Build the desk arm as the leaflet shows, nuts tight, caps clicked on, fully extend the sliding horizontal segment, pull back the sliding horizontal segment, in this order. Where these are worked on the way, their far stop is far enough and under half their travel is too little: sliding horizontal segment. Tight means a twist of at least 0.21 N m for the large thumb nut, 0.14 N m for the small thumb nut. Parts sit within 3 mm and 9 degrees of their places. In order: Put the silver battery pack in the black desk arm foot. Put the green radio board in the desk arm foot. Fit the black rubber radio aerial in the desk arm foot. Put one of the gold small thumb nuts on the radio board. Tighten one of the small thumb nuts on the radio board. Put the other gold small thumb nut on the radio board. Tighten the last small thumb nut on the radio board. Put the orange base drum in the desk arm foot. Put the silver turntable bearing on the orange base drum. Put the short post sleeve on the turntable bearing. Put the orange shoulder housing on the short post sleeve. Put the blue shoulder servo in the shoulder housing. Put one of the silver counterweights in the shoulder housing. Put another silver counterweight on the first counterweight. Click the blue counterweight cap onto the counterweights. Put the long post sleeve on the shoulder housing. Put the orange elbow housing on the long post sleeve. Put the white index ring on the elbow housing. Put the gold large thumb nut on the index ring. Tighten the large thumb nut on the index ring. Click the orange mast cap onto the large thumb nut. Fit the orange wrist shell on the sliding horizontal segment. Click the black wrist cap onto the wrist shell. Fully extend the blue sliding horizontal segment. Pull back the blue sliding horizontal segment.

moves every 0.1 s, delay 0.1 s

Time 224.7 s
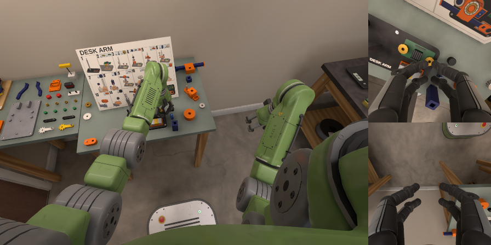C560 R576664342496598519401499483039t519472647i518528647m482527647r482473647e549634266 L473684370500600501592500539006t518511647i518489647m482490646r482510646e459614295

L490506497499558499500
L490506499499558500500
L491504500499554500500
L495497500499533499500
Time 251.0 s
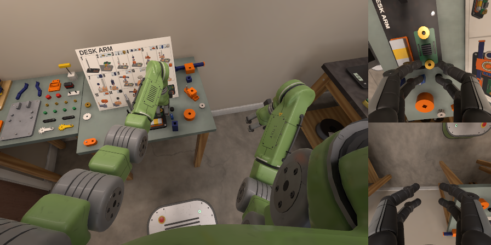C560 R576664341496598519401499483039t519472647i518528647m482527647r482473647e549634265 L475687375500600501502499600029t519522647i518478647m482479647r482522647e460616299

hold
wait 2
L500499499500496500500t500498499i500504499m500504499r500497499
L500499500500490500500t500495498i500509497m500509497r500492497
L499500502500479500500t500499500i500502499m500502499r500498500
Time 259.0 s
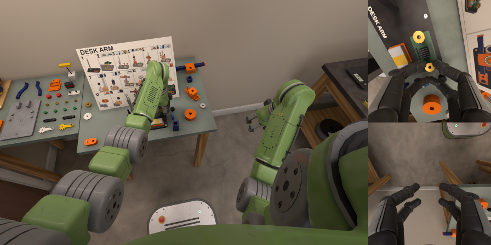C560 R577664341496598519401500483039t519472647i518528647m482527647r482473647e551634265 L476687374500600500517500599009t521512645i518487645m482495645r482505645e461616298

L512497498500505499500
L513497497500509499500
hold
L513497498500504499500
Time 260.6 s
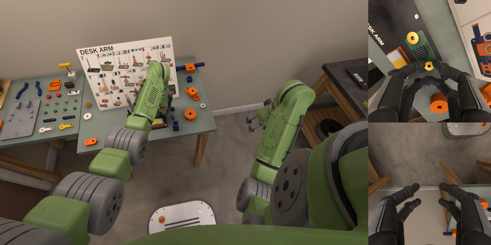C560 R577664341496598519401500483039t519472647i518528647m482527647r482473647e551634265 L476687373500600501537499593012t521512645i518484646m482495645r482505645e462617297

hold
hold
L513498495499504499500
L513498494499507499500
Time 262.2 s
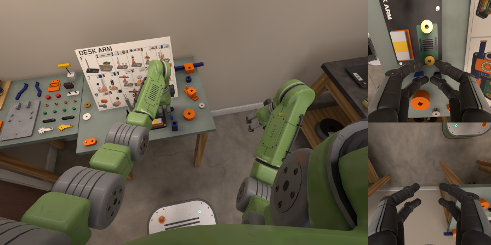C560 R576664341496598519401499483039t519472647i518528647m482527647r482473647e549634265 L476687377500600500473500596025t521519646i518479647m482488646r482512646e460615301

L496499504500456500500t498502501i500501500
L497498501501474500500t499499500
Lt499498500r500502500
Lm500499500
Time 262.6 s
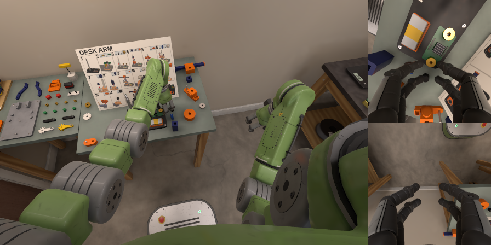C560 R576664341496598519401499483039t519472647i518528647m482527647r482473647e549634265 L475687378500600501436499577026t519521646i518479647m482481647r482519647e460614302

L500499499500500500500
hold
hold
L496499498
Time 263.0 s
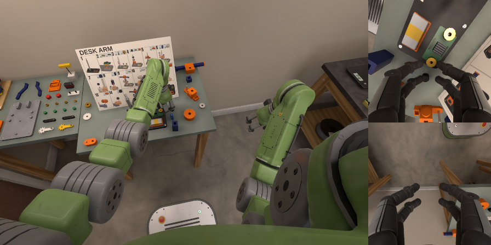C560 R576664341496598519401499483039t519472647i518528647m482527647r482473647e549634265 L475687379500600501436499577025t518520646i518479647m482480647r482520647e460614302

L493499498
hold
hold
hold
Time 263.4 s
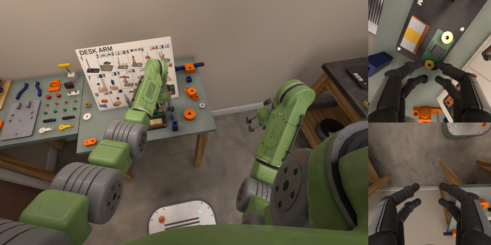C560 R576664341496598519401499483039t519472647i518528647m482527647r482473647e549634265 L473687378500600501436499577025t518520646i518479647m482480647r482520647e459614302

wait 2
L500499499t500496500i500505500m500505500r500495500
L501500500500501500500
Lt500496500i500505500m500505500r500495500
L501499499t500496500i500500499m500505500r500495500
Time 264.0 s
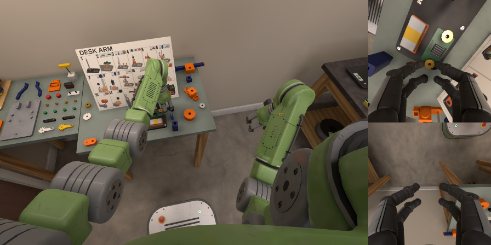C560 R576664341496598519401499483039t519472647i518528647m482527647r482473647e549634265 L474687379500600501437499578019t518517646i518482647m482484647r482516647e460614302

L500499499t500496500i500500499m500505500r500495500
L500500499500501500500t500501500m500505500r500495500
L500500499500502500500m500505500r500495500
L500499498500503500500i500500501m500505500r500495500
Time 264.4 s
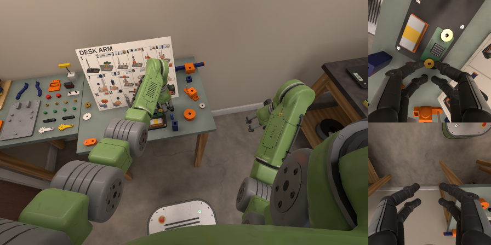C560 R576664341496598519401499483039t519472647i518528647m482527647r482473647e549634265 L474687379500600501438499579020t518517647i518481646m482490647r482510647e460613302

L500499498500503500500m500505500r500495500
L499499498500504500500t500494498i500508498m500508497r500492497
L500499498501508499500t500481492i500526488m500524486r500476486
L500499497501510499500t500471484i500540475m500537472r500463472
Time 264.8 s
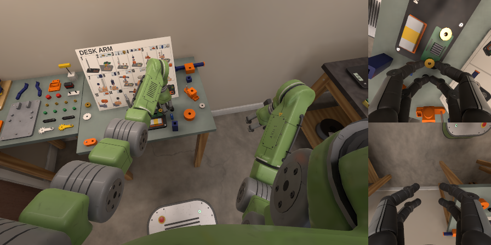C560 R576664341496598519401499483039t519472647i518528647m482527647r482473647e549634265 L474687379500600501444499583015t518515646i518483646m482495646r482506646e460614302

L499499497500507500500t500469481i500543470m500540467r500460467
Lt500470482i500543472r500460469
L499498499i500542472m500539469r500461469
hold
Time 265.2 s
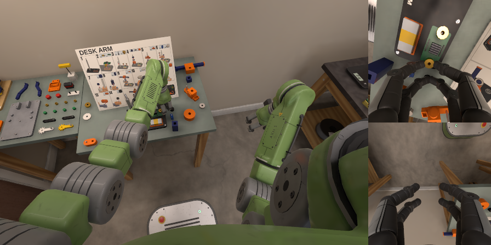C560 R576664341496598519401499483039t519472647i518528647m482527647r482473647e549634265 L474687378500600501449500586013t519513645i518484646m482495645r482505645e460614301

hold
Lt500475487i500536479m500534477r500467477
Lt500481491i500528486m500526484r500474484
Lt500479489i500532483m500529481r500471481
L499497498t500476487i500536479m500533477r500467477
Lt500481491i500529486m500527484r500474484
Lt500485493i500523489m500521488r500479488
Lt500481492i500528487m500526485r500475485
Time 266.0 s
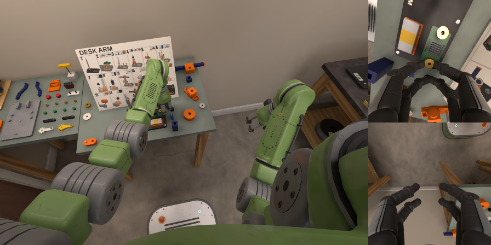C560 R576664341496598519401499483039t519472647i518528647m482527647r482473647e549634265 L475687378500600501449500586014t519514645i518484646m482495645r482505645e460614301

Lt500486495i500521491m500520490r500481490
L499498498500504500500t500481491i500528486m500526484r500474484
L499498497500511500500t500478488i500532483m500530480r500470481
L499498496500513500500t500475486i500536479m500534476r500467477
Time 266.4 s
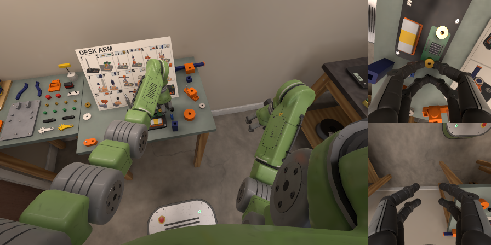C560 R576664341496598519401499483039t519472647i518528647m482527647r482473647e549634265 L475687378501600501455500589014t519514646i518484646m482495645r482505645e460614301

Lt499472484i500540475m500537472r500464473
Lt499470481i500543471m500540468r500461468
Lt499470482r500461469
Lt500470482
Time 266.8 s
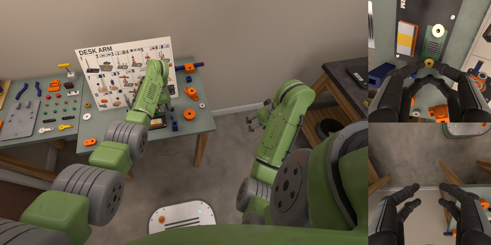C560 R576664341496598519401499483039t519472647i518528647m482527647r482473647e549634265 L475687377501600501461500592013t518513645i518484646m482495645r482505645e460615300

L497497497500504500500
L497497496500511500500
L497498496500513501500
hold
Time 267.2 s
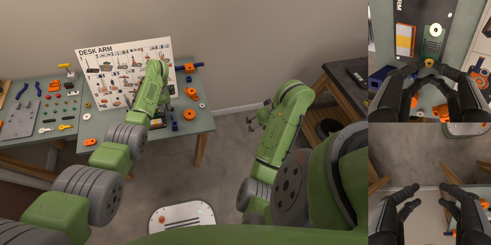C560 R576664341496598519401499483039t519472647i518528647m482527647r482473647e549634265 L475687377501600501471500596012t518513645i518484646m482495645r482505645e459615300

hold
hold
L496498497500504500500
L495498496500507500500
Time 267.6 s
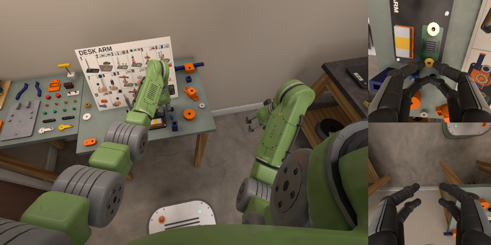C560 R576664341496598519401499483039t519472647i518528647m482527647r482473647e549634265 L475687377501600501475499597012t518513645i518484646m482495645r482505645e459615300

L495498497500506500500
hold
L495498498500501501500
hold
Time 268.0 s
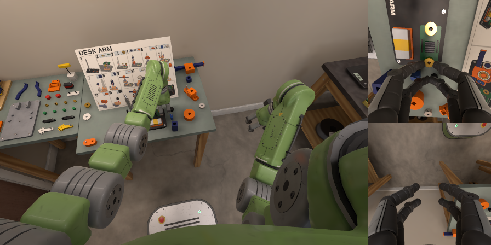C560 R576664341496598519401499483039t519472647i518528647m482527647r482473647e549634265 L475687376501600501480500598012t518513645i518484646m482495645r482505645e459615300

Lt500477488i500534481m500532478r500469479
L496498498t500492496i500513495m500512494r500488494
L497498498t500501500i500499500m500499500r500501500
Lt500501500
L498499498t500501500i500499500m500499500r500501500
Lt500501499i500499499m500499499r500501499
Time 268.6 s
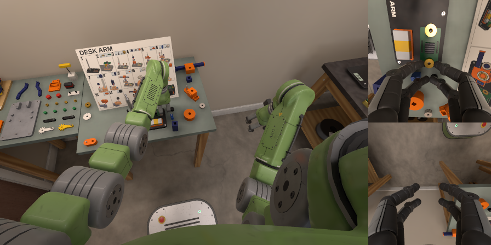C560 R576664341496598519401499483039t519472647i518528647m482527647r482473647e549634265 L475687377501600501480499598019t518516646i518481647m482493646r482507646e460615300

Lt500505500i500496500m500494500r500506500
Lt500509501i500493500m500486501r500513501
Lt500507501i500495500m500487501r500513501
Lt500502501i500499500
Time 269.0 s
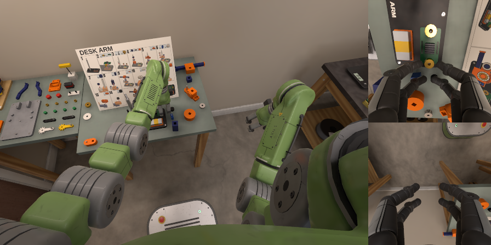C560 R576664341496598519401499483039t519472647i518528647m482527647r482473647e549634265 L475687376501600501480499598032t518524646i518476646m482482646r482518646e460615300

Lt500498500i500502500m500496500
Lt500498500
L500500499
hold
hold
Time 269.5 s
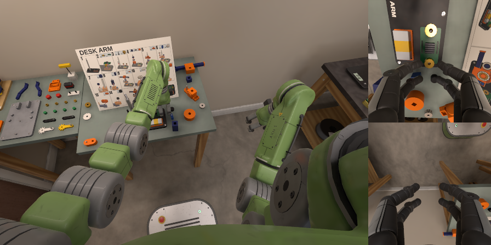C560 R576664341496598519401499483039t519472647i518528647m482527647r482473647e549634265 L476687377501600501480500598028t518522647i518478646m482478647r482521646e460615300

Lr500501500
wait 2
L499497498
L501492498
L504484498
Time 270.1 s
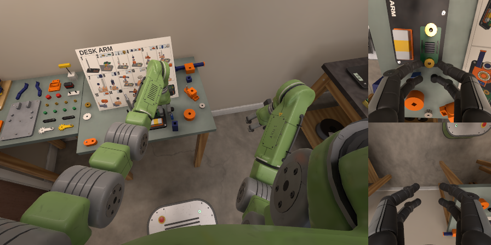C560 R576664341496598519401499483039t519472647i518528647m482527647r482473647e549634265 L476687376501600501480499598028t518522647i518478646m482478647r482522646e460615300

L512481497504492499500
L523484495512479497500
L529489494517469494500
L530494494519465490500
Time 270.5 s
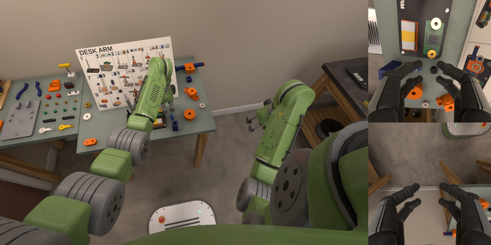C560 R576664341496598519401499483039t519472647i518528647m482527647r482473647e549634265 L482680376502599512462490592028t518522647i518478646m482478647r482522646e462622291

L528497495520465487500
L527500495520465485500
L527501495519466482500
L528502495518467480500
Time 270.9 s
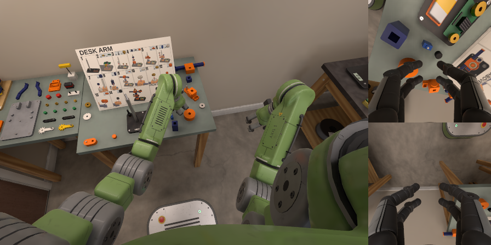C560 R576664342496598519401499483039t519472647i518528647m482527647r482473647e549634266 L493678376506591540421480558028t518522647i518478646m482478647r482522646e463633276

L528501495517471479500
L527499495514477481500
L521499496510485486500
L511500498
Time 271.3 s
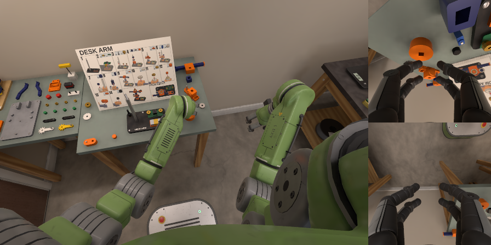C560 R576664342496598519401499483039t519472647i518528647m482527647r482473647e549634266 L504678375510578561402496521028t518522647i518478646m482478647r482522646e463638267

hold
hold
hold
hold
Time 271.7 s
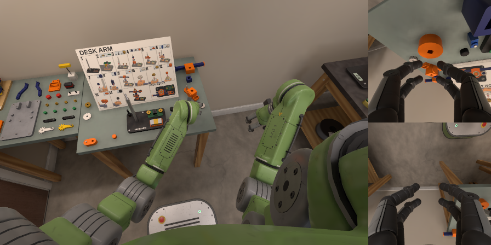C560 R576664342496598519401499483039t519472647i518528647m482527647r482473647e549634265 L506678375510577564402498518028t518522647i518478646m482478647r482522646e463639266

hold
hold
L499500499t500506500i500494500m500494500r500505500
Lt500511500i500489500m500488500r500511500
L498501499t500516500i500484500m500484500r500516500
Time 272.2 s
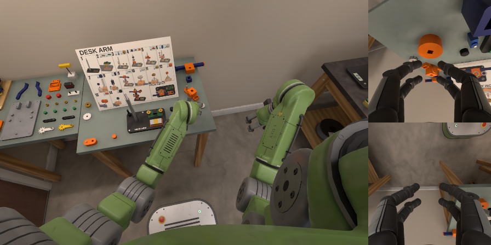C560 R576664342496598519401499483039t519472647i518528647m482527647r482473647e549634266 L506678375510577564402498518039t518528647i518473647m482473647r482527646e463639266

Lt500517500i500483500m500483500r500518500
L499501499t500515500i500484500m500484500r500516500
L499502499
L499509499
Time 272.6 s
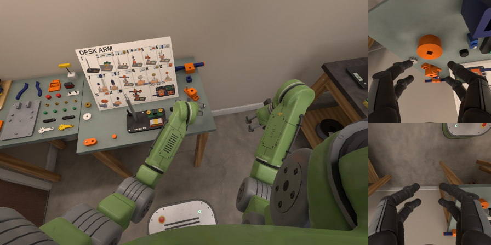C560 R576664342496598519401499483039t519472647i518528647m482527647r482473647e549634266 L506679375510576564402498518077t518547647i518454647m482454647r482546647e463639266

L498517499
L499520499
L499517499
L499511499
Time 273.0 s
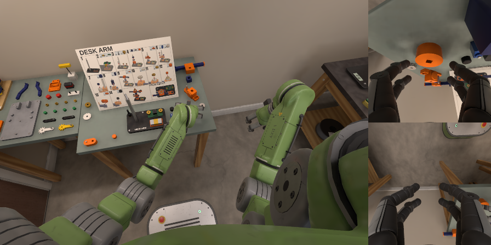C560 R576664342496598519401499483039t519472647i518528647m482527647r482473647e549634265 L506687375510577563402498518080t518548647i518452647m482452647r482548646e463639266

hold
L500499499
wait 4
Lt500494500i500506500m500505500r500494500
L500499499t500489500i500511500m500511500r500489500
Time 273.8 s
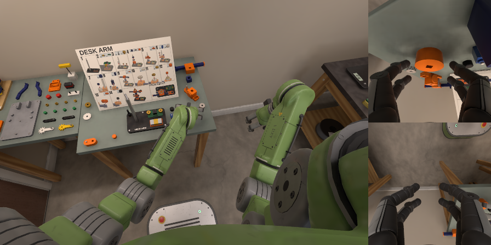C560 R576664342496598519401499483039t519472647i518528647m482527647r482473647e549634266 L506688375510577564402498518079t518548647i518452647m482452647r482548646e463639266

Lt500489500i500512500m500512500r500488500
Lt500489500i500512500m500512500r500488500
Lt500496499i500506499m500506499r500494499
L500499499t500485496i500522495m500521495r500479495
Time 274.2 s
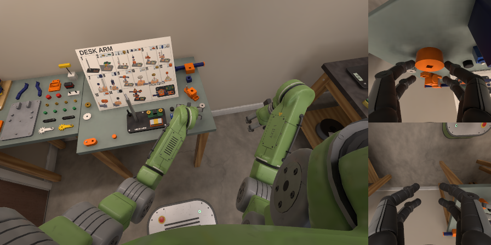C560 R576664342496598519401499483039t519472647i518528647m482527647r482473647e549634266 L506688375510577564402498518054t518535647i518465647m482466647r482534646e463639266

Lt500473491i500539486m500536487r500464487
Lt500467488i500546480m500540482r500460482
L499497499t500472491i500539485m500519492r500481492
L498487499501499500500t500480495i500530491m500498503r500502503
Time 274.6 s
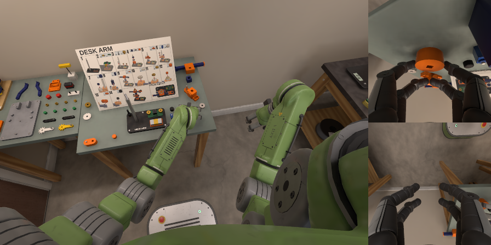C560 R576664342496598519401499483039t519472647i518528647m482527647r482473647e549634265 L506688375510577564402498518050t518533646i518467646m482494637r482505637e463639266

L495474498t500487497i500521495m500489505r500511505
L487460497500496500500t500491499i500515497m500485506r500515506
L478452496500494500500t500494499i500510498m500484505r500516505
L472445497500491500500t500495499i500507499m500487503r500513503
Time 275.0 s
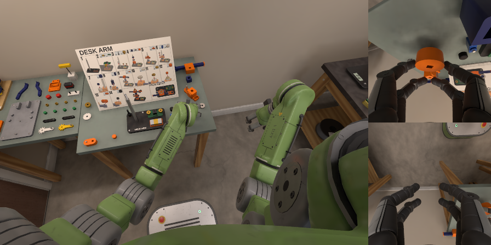C560 R576664342496598519401499483039t519472647i518528647m482527647r482473647e549634265 L502676374508576564401498515052t518534646i518467646m482483644r482517643e462639265

L468444497500489500500t500493499i500509499m500494501r500506501
L466444496500487500500t500489498i500514497m500503499r500497499
L465446495499485500500t500483496i500523494m500513496r500487496
L466446494499484500500t500482496i500526493m500515495r500485495
